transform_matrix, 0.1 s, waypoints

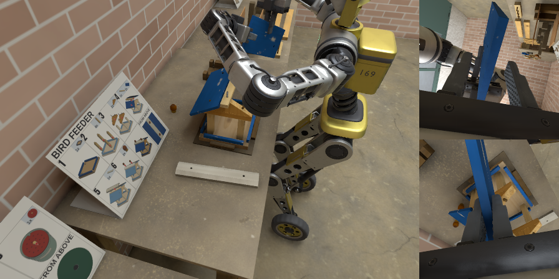R 304 -29 340, 4 13 -99, -94 34 0, 10. L 350 102 369, -30 -83 -47, 94 -34 0, 44. Base. Camera 135 1004 794, 26 -64 -72, -93 -37 0
right matrix: -0.333 -0.942 0.044 0.304 -0.933 0.336 0.131 -0.029 -0.138 0.003 -0.990 0.340; gripper: 0.010
left matrix: 0.157 0.942 -0.297 0.350 0.442 -0.336 -0.832 0.102 -0.883 -0.001 -0.469 0.369; gripper: 0.044
base: 0.000 0.000 0.000

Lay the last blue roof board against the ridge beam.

right matrix: -0.337 -0.940 0.046 0.304 -0.932 0.340 0.126 -0.030 -0.134 -0.001 -0.991 0.341; gripper: 0.000
left matrix: 0.157 0.942 -0.296 0.345 0.442 -0.335 -0.832 0.087 -0.883 0.000 -0.469 0.361
